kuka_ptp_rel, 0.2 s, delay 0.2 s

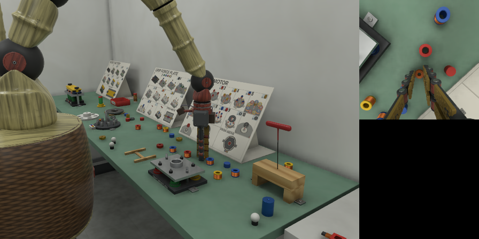R joints 6 27 38 86 1 28 31, 594 -60 22, 1 0 -100, 62 79 1, 20. Torso joints 260. Base. Camera 98 -934 449, 40 87 -28, 91 -42 -1

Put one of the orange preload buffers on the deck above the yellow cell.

PTP_REL {A1 0.03, A2 -0.30, A3 -0.06, A4 0.18, A5 -0.01, A6 0.19, A7 -0.03}
GRIP(0.3)
